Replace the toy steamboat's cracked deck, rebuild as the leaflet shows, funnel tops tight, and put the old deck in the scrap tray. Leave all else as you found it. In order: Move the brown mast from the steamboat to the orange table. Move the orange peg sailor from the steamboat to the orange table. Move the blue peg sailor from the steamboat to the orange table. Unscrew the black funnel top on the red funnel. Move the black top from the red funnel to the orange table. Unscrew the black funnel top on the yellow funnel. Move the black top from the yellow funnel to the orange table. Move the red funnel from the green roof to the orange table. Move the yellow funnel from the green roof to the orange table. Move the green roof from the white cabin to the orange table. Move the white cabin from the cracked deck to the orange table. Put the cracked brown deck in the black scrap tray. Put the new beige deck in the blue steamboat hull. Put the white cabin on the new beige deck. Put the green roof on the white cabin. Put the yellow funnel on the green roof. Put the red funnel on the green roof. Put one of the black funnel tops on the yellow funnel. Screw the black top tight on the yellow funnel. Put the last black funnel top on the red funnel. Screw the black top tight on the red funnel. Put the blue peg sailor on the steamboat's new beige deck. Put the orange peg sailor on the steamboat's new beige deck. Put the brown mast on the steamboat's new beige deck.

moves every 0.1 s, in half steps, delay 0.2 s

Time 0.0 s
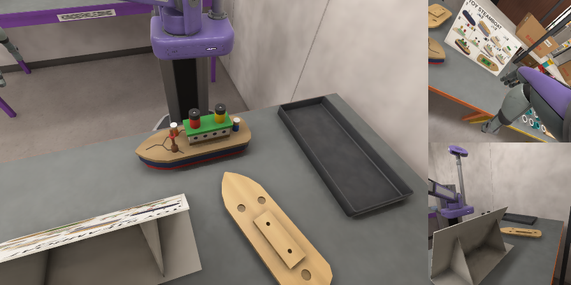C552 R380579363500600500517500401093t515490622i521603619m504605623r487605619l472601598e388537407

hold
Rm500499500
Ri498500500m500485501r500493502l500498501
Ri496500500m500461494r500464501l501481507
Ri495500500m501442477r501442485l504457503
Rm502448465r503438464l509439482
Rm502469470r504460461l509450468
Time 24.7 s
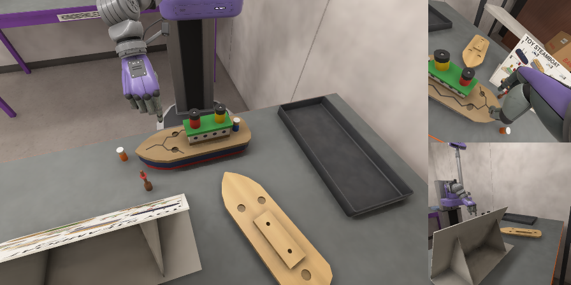C552 R471598353501600501529500404021t515520622i515575623m506536587r491531578l482532570e462548403

R615472529489500533500
R617480529489500533500
R617494529489500533500
R615510531489500531500
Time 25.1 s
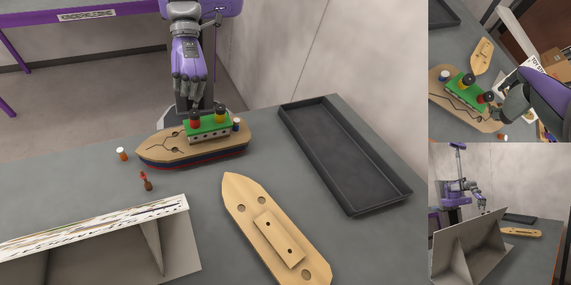C552 R493593358479597493530500404021t515520622i515575623m506536587r491531578l482532570e489544412

R603536527491500529500
R588564522492498525500
R562582516495498517500
R535586510496500510500
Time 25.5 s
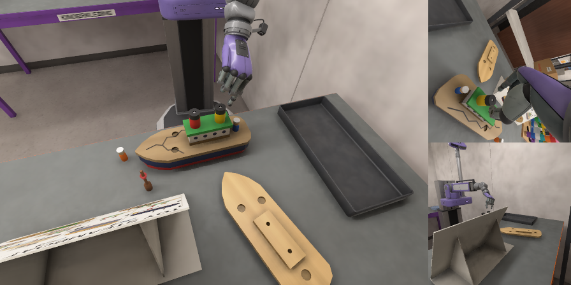C552 R514599363459590487530500404021t515520622i515575623m506536587r491531578l482532570e513551418

R514568504
R502546502500500500500
R498522502
hold
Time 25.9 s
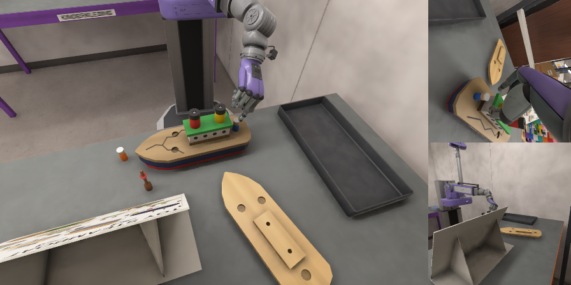C552 R519613364455588486530500404021t515520622i515575623m506536587r491531578l482532570e519564419

hold
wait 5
R496500499
hold
hold
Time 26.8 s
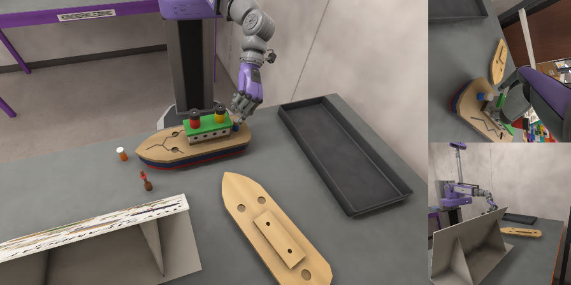C552 R518614364455588486530500405021t515520622i515575623m506536587r491531578l482532570e519564419

R498498502
hold
R498500502
R498514498
R498528498
R498540498
